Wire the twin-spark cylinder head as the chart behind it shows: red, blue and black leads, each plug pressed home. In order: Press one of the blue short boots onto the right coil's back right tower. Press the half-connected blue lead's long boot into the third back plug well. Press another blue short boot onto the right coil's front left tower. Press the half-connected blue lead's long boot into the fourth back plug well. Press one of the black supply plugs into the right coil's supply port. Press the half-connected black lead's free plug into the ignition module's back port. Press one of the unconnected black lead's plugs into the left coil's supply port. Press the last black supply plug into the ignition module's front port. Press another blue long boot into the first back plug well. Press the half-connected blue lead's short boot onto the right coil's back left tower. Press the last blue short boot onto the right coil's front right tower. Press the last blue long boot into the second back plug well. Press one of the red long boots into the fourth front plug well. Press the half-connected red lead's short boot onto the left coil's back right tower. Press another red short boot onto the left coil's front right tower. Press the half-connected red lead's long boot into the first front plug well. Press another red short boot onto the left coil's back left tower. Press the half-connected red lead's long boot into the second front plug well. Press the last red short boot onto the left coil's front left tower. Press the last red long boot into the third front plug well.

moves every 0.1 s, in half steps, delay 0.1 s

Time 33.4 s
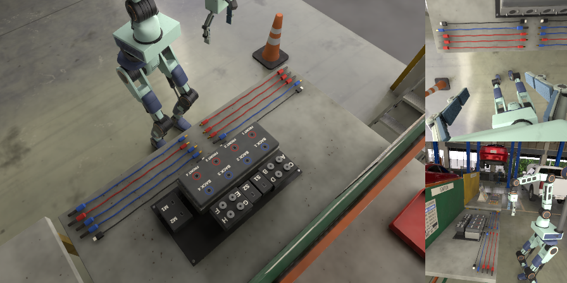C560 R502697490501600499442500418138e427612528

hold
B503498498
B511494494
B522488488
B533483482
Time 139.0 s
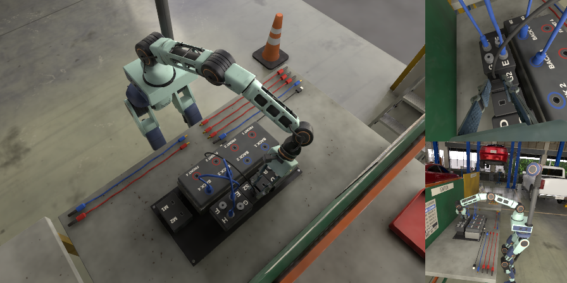C560 R544756342454580460435501576032e505672417

R517472515
R521466518
R522462520
R523462521
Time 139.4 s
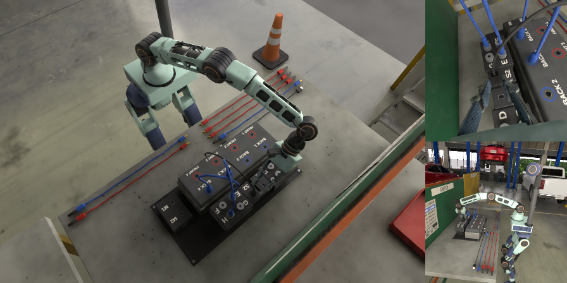C560 R547751345454580460435501576032e506671419

R525464522
R525468522
R521474518
R516482514
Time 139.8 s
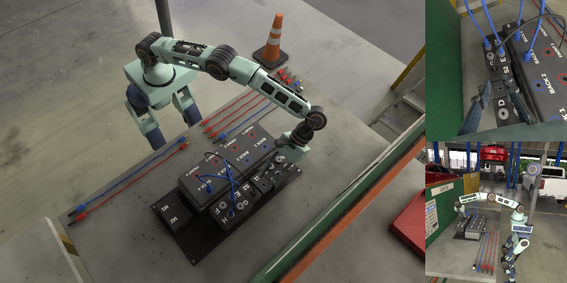C560 R552743349454580460435501576032e508671422

R509492506
R502498503
hold
hold
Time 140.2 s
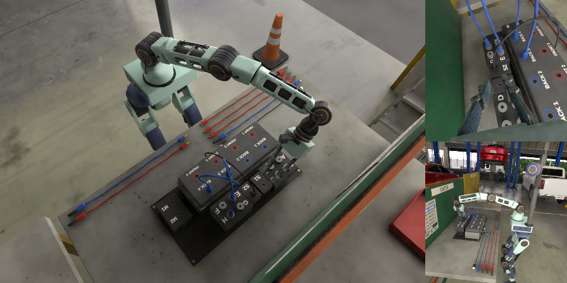C560 R555740352454580460435501576032e509673423

R504488514503498498491
R505476530507494496500
R503462550507492493500
R501454563510488489500e457404518
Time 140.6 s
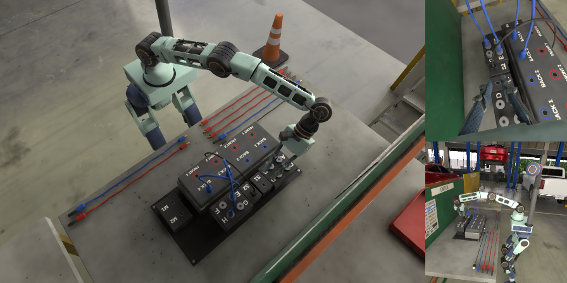C560 R555737355456581461434500575023e508668424

R497452570513484487500e443398519
R489456573514482489500e437402523
R481462575516478488500
R476470574517476489500
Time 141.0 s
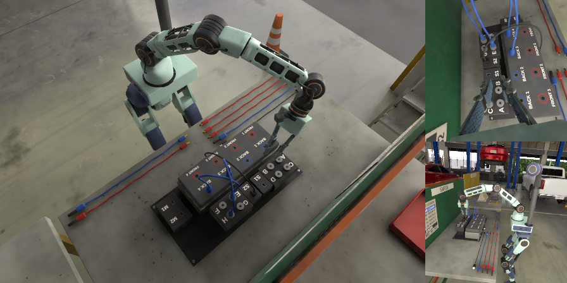C560 R555728370468587463425501567023e497646429

R467476568517474489500
R465482562517474489500
R462484557516474492500
R464490551515472493500
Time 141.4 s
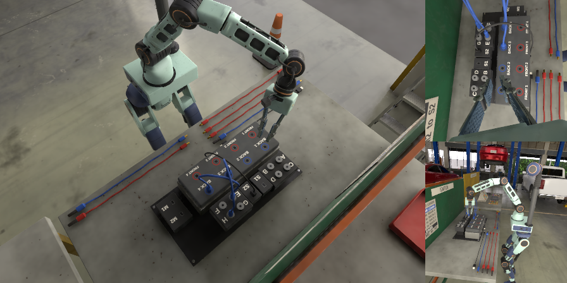C560 R549722386483593468414501550023e480629436

R460494546515470493500
R455496542513472494500
R452500537513472494500
R450502533513470494500
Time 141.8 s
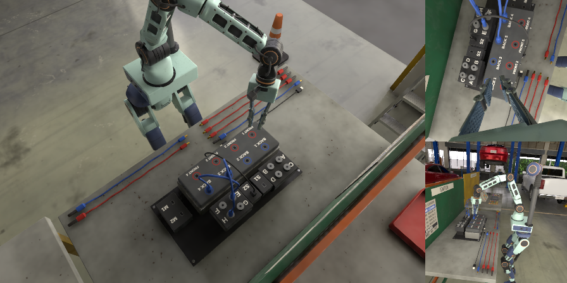C560 R540720397494597475405502530023e466620443

R448504530510470494500
R447508528508470495500
R447512524507468496500
R443514519507468496500
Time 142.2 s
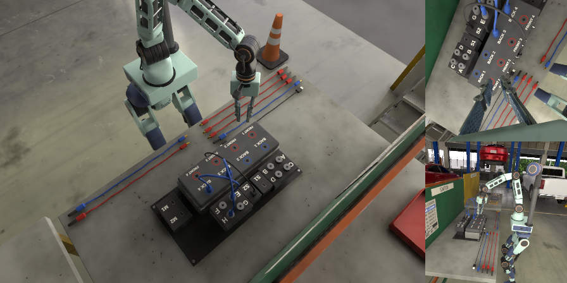C560 R528721404504598481401506508023e453614452

R443514514506468494500
R446516512504468495500
R444520509503468493500
R441522504503468493500
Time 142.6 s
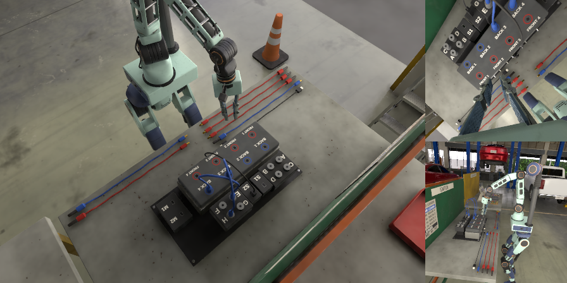C560 R517723408512598486401510487023e445611462

R441524499500468493500
R445526494499468491500
R447528491499468491500
R449532490497468492500
